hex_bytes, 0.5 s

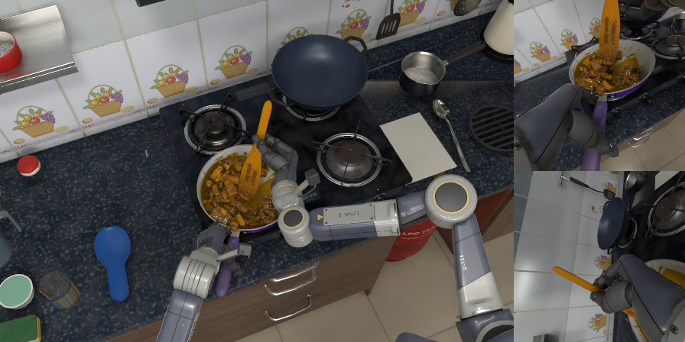R -16 989 705, -70 -17 69, 57 44 69, 0, tips 16 37 124, 21 51 126, 6 51 126, -11 50 121, -26 50 108. L -85 1164 504, 36 93 10, 27 0 -96, 90, tips 16 6 125, 21 -98 127, 6 -100 126, -10 -41 62, -22 -40 56. Base. Camera 1351, -2 85 53, 100 2 0

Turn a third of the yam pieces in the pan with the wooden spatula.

9BDBB17E66098DC821FE980080080080080080080080080080080080080080080080080080080080080020B8037D18067FD82280080081B7FD8018017D97FA7FD7E4800800800
